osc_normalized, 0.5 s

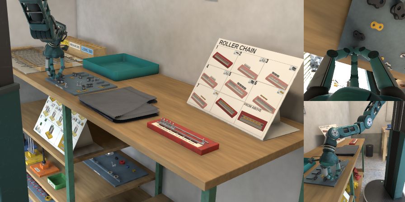R 541 315 29, 0 0 -100, -48 -88 0, 4, tips 0 -11 153, 7 4 153, -10 6 153. Base. Camera -835 -966 551, 83 45 -33, 49 -87 3

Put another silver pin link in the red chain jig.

[-0.004, -0.007, 0.087, 0.000, 0.000, 0.000, 1.00, 0.000, 0.012, -0.007, -0.013, -0.004, -0.010, 0.019, -0.013, -0.008, 0.000, 0.000, 0.000]
